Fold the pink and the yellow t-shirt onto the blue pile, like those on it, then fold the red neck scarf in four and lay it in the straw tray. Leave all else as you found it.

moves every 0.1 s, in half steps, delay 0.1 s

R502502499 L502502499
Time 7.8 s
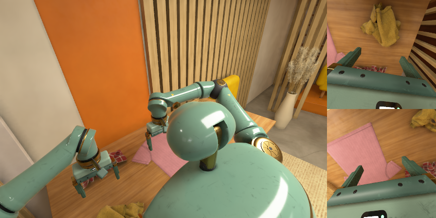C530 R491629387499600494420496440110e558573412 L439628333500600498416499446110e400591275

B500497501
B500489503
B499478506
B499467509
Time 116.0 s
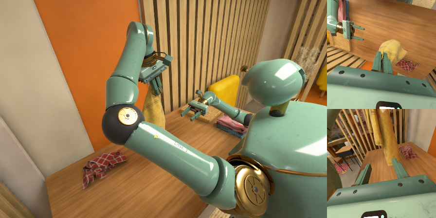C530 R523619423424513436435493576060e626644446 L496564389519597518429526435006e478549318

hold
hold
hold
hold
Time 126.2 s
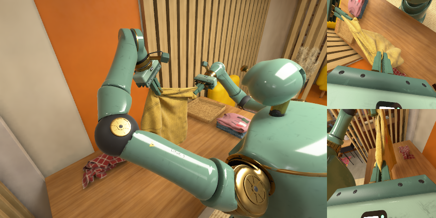C530 R532584424427530439434493575004e620618460 L496564390533591526457539418006e475552313

hold
hold
hold
hold
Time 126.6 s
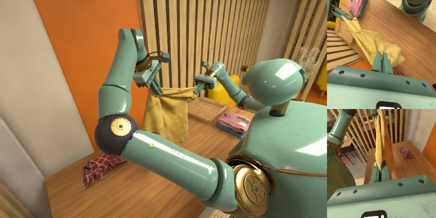C530 R532584424427530439434493575004e620618460 L496564390533591526457539418006e475552313

hold
hold
hold
hold
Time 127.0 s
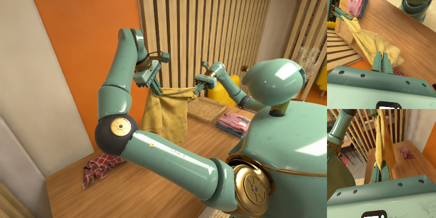C530 R532584424427530439434493575004e620618460 L496564390533591526457539418006e475552313

hold
hold
hold
hold
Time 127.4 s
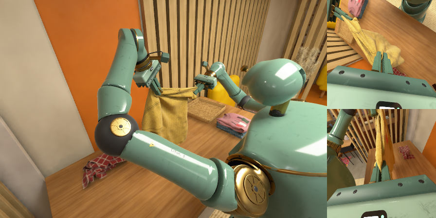C530 R532584424427530439434493575004e620618460 L496564390533591526457539418006e475552313

hold
hold
hold
hold
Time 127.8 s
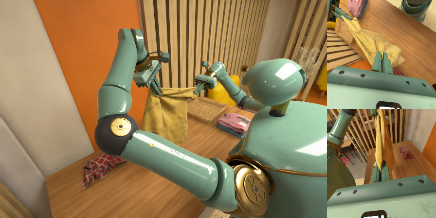C530 R532584424427530439434493575004e620618460 L496564390533591526457539418006e475552313

hold
hold
hold
R536510499502500499500 L537508496502494496500
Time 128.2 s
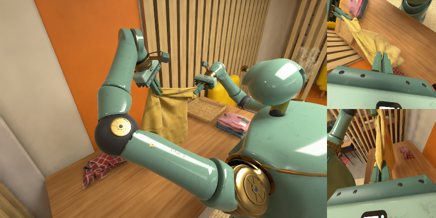C530 R532584424427530439434493575004e620618460 L496564390533591526457539418006e475552313

R572508498503500498500 L576510493503490490500
R587510495502500496500 L588508489502490489500
R583514493504500495500 L582508488504490488500
R576516490504498495500 L574510490504490488500
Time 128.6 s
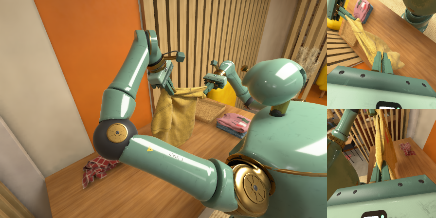C530 R546584424427533440435493575004e630619460 L512564390537588530465543417006e473554312

R572514488504498495500 L570512487502490486500
R570514487504498495500e553504492 L568512486502490486500
R566514485502498496500e547504491 L564512487504490488500
R563516482500498493500e551502489 L562514483500492486500e498504494
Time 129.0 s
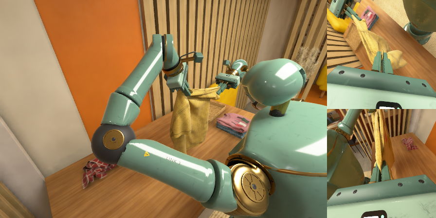C530 R562585422428537441434493575004e643619459 L527564388543583536476548416005e472557312

R564518479497498490500e550500487 L561516479497494482500
R563518478496498488500e548502485 L559518476496494481500
R561520476494498487500 L556522472494494482500
R555522478494498487500 L552522473494496482500
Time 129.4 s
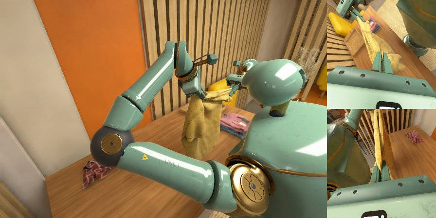C530 R577588417432542440434500575004e657620456 L542566383552577537488549414005e471559311

R548526478495498486500 L547524476496496481500
R536530482495498486500 L536528482496494481500
R523532491495500489500 L521530488496494483500
R507538503 L501536502
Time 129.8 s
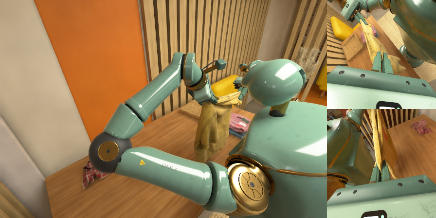C530 R585591413436545438434508574004e662620453 L550569380560571537497548412005e469562311

R492546513 L486544515498500501500
R479554525 L472554530499500506500
R470560534 L463562541497500507500
R468562538502500499500 L458564547497500507500
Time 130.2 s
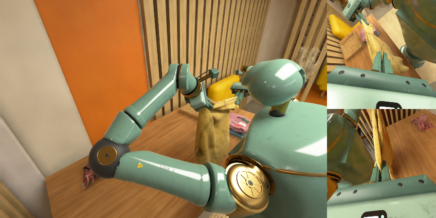C530 R581601418437545437433510574004e665625449 L545579386560572536497547412005e467569312

R467562540 L455564551500500507500
R467560540502500499500 L455562551501500509500e499512516
R468558538503500498500 L456562548502500513500
R468556538504502495500 L455560547502500516500
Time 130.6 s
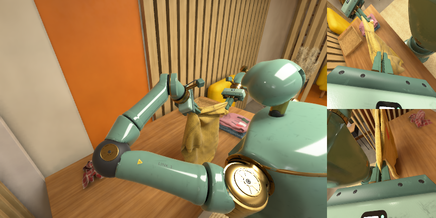C530 R575611425438546437433510573004e664627449 L536590396557574535494546412005e466572315

R465558540505502494500 L453560548500500514500
R463558541505500497500 L453562551502498513500
R463558541505500497500 L453564551502498513500
R464558543505500497500 L453564548502500513500
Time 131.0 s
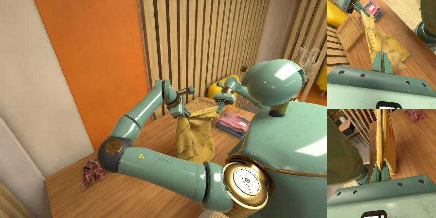C530 R566623435440551438433511573004e657627452 L525603408549580536489546412005e467576322

R465558544505500497500 L454566550502500513500
R467560543505500497500 L454566550502498513500
R466562541507500495500 L455568547503498515500
R466562541507500495500 L454568545503498515500
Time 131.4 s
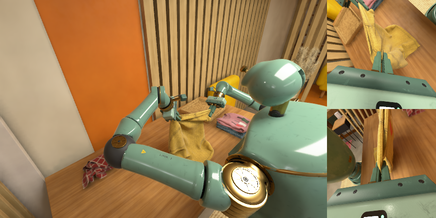C530 R558635444443555439432510573004e650628454 L515616419542583537485547413005e467580329

R465562540507500495500e459508505 L454568545504498512500
R466562539505500494500 L456568546504500512500
R466562539 L456568546502498513500
R465562537505500497500 L457568543502498513500
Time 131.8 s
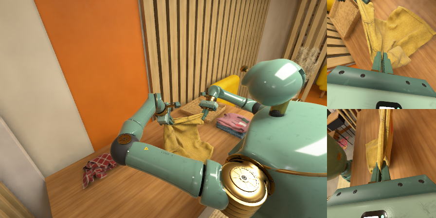C530 R551645452445558440432511573004e642629455 L507627428536585539482547414005e469583333

R467560536507500495500 L457570540504498512500
R467556533507500495500 L461568538505498514500
R469554532507500495500 L467566536503498515500
R472552530507500495500 L468566535504498512500
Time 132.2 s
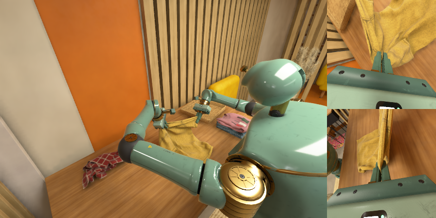C530 R544656459447562441432511572004e632629456 L498641437528587541479547414005e471589340

R475548527507500495500 L466564532505500511500
R477546526507500495500 L465566530508500511500
R477546526505500497500 L469566532508498511500
R479546525505500497500 L470566531506498513500
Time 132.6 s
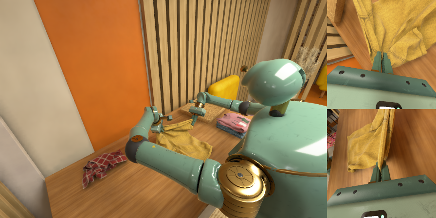C530 R538664465450565443432510572004e623627457 L491653445522587544475549416005e474596346

R481544526505500497500 L469566529506498513500
R483540524505500497500 L471566528508498511500
R482540523505500494500 L472566527508498511500
R482538523505500494500 L472566527506498513500
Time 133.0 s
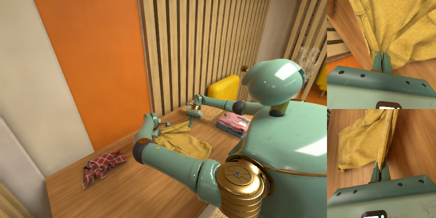C530 R534672471452568445432510572004e613625456 L486666451515586549473551419005e478604351

R485536520505500497500 L475562523505498511500
R492526513 L485542513505500507500
L492520503503500505500
hold
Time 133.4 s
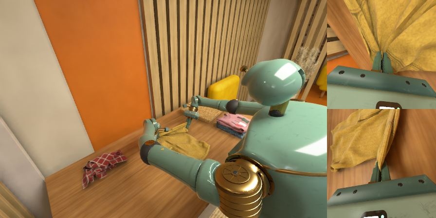C530 R531677474453570446432510572004e602621453 L482675456511585552470553420005e484611356

R503508500502500499500
R503510500
hold
hold
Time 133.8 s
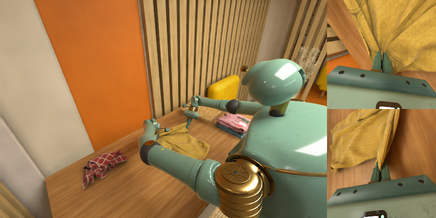C530 R531677474454571447432510573004e602621454 L482675456510585552470553421005e483611355

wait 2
L496508498498498501514
L498508497498498501530
L499506496
L499500496
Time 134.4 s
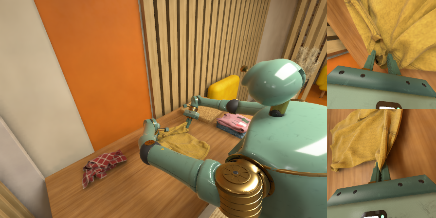C530 R531677474454571447432510573004e602621454 L481675455510585552470552420035e483610355

L499490488
L499480481500502500505
L496468473
L496460466498500501507
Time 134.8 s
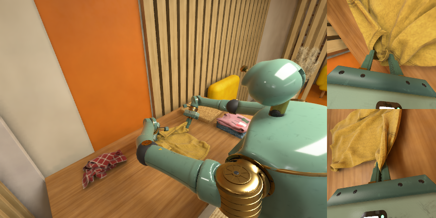C530 R531677474454571447432510573004e602621454 L481670452510585552470552420040e478606350

L498458460488500501500
L502458454478500501507
L509458450475502503500
L511458443472502502508
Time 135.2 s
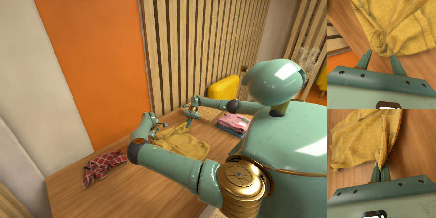C530 R531677474454571447432510573004e602621454 L480660445509589545470546416054e475598347

L517458434471500504500
L521458426471500504508
L524456419471502504500
L523456422474502501500
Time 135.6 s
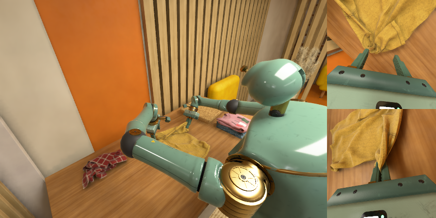C530 R531677474454571447432510573004e602621454 L484649430506596527468527409070e473585343

L516476450483502500500
L506498481
hold
hold
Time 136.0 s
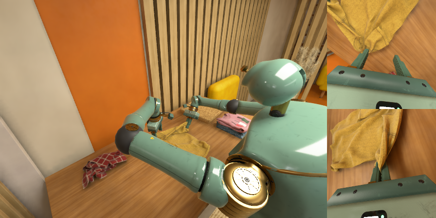C530 R531677474454571447432510573004e602621454 L487642419506599515467516407070e472578339

L508520504496486498495e508498514
L513532508493472497490
L514538510494468495500
L516540508494468495494
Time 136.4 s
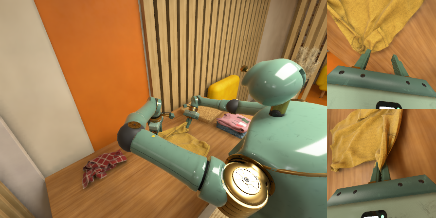C530 R531676474454571447432510573004e602621453 L488645421506599512477513403060e473578341

L515538507495470496500
L516538506495470496496
L517540507494470495500
L516542508494470495495
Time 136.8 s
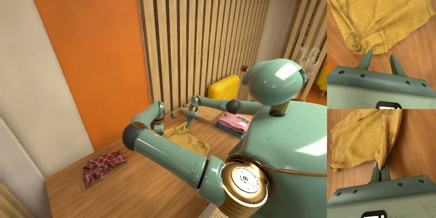C530 R531677474454571447432510573004e602621454 L491651423507599509502509400050e475582346

L516542508494468495500
L517540507495470496495
L516542508498470497500
L516544508498470497496
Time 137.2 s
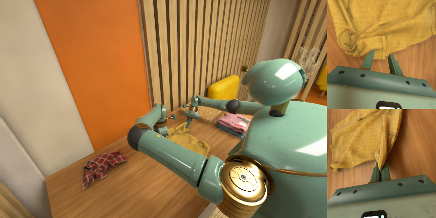C530 R531677474454571447432510573004e602621454 L495659425509599506526503404040e477587350

L515546507498468497500
L513544508499468498496
L514544510499470498500
L511544509499472498500
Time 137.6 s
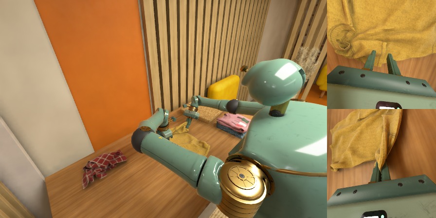C530 R531677474454571447432510573004e602621454 L497667428510599506549501413032e479592353

L508532504499482498500
L503516500500494500500
hold
hold
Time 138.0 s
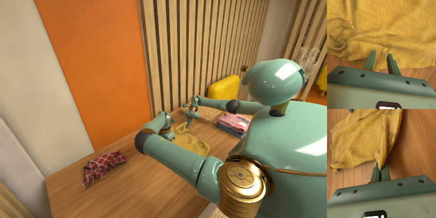C530 R531677474454571447432510573004e602621454 L499672430510599507561499420032e481596355

L501522504498498501500
L499536508497496502500
L500540510498496504500
L500534507498496504500
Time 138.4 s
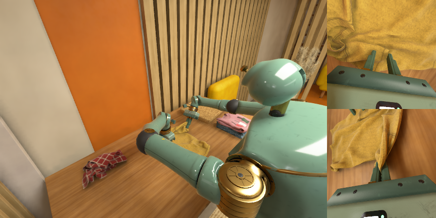C530 R531677474454571447432510573004e602621454 L498675431509599506562499421032e482598357

L502528503
L500524500
L500520500
L500516500
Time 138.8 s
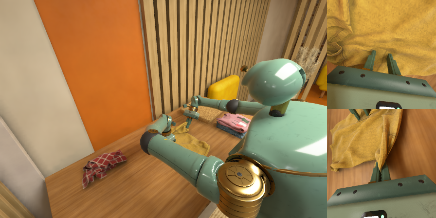C530 R531677474454571447432510573004e602621454 L498680432507600505563499422032e485600359

hold
hold
L498512501500500500493
L497512502500500500490
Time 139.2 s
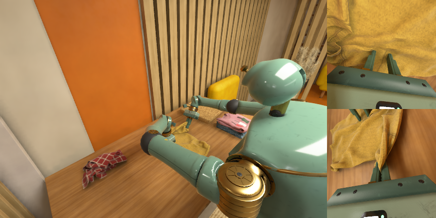C530 R531677474454571447432510573004e602621453 L498680432507600505563499422026e485601359

L498512501500500500495
L500510503500500500492
L500510503
L498512501500500500495
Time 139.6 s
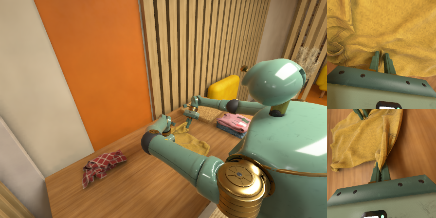C530 R531677474454571447432510573004e602621453 L498680433507600505563499422015e485601360

L498510501
L498510501500500500497
L498510501
L498510501
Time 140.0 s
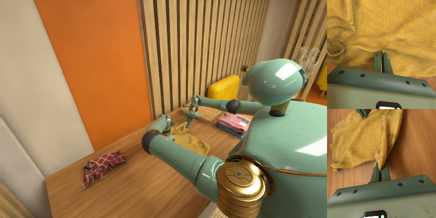C530 R531677474454571447432510573004e602621454 L497680433508600505563499422005e486601360

hold
hold
L500510500500500500495
hold
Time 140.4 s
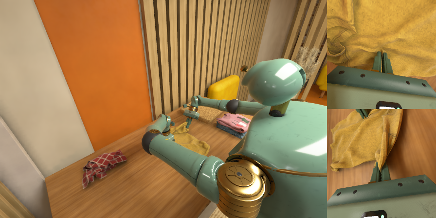C530 R531677474454571447432510573004e602621454 L497680433508600505563499422002e486601360

L500510500
hold
L500508500
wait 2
R502504499501500502500 L494488499505500497500
R502498499501500504500 L490466500510500490500
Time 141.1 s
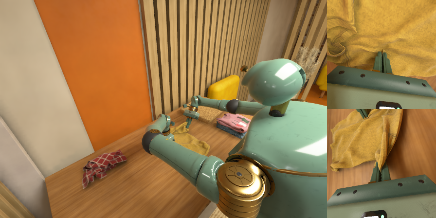C530 R531676474453571447432510573004e603622454 L496678434508599506563499422002e485600359

R503494498 L489458495511500487500
R503490498501500504500 L486458490511500487500
R504486495499500506500 L484460487511500487500
R505484494499500506500 L483462483511500485500
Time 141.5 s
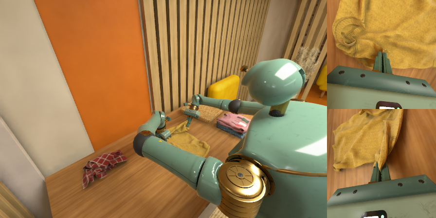C530 R531673474451569447432507573004e606622455 L494668432516598514563500422002e479597353

R507478493499500506500 L480464475513500484500
R510470490500502507500 L471466469514498482500
R514466488501502509500e543514506 L464466459515498480500
R517464486499500508500e541512503 L461466452515498480500
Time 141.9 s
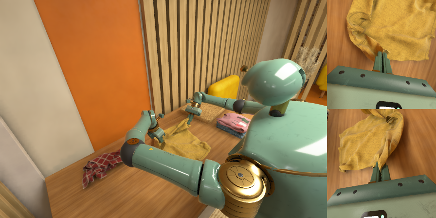C530 R533664472447567448432503574004e616624457 L487656425530592525564500423002e469595337

R517462483499500508500 L458466451517498478500
R516462481500500510500 L463470455515498480500
R516464481499500508500 L469474456514498482500
R516464484499500508500 L474476457513500484500
